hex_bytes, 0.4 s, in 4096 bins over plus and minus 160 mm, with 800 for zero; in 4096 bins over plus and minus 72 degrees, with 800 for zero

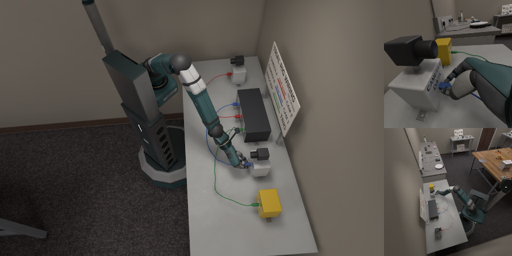R 205 1106 487, 73 68 -3, -8 4 -100, 2, tips 11 36 123, 15 61 126, 7 45 63. Base. Camera 2024, -5 84 54, 100 6 0

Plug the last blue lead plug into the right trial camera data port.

7E98107E28097F2808F717926518C379C9F28F7800800800803800803
